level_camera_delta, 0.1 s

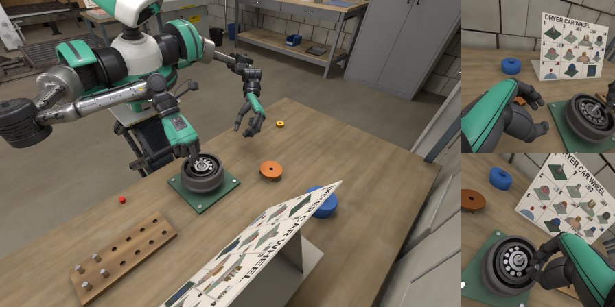R -121 476 506, 0 100 0, 63 0 -78, 3, tips 16 37 124, 24 53 125, 7 57 125, -10 43 56, -22 42 51. L 39 478 637, -54 67 -52, -69 0 72, 28, tips 15 -25 124, 24 -68 125, 6 -68 125, -10 -41 66, -22 -40 60. Base. Camera 1471, 0 68 74, 100 0 0

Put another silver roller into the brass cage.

R499501500500500500497t501508497i499496498m500494497r500500500l501499500 L500500500500500500501t500500500i500500500m500501500r500500499l500500500 B500500500
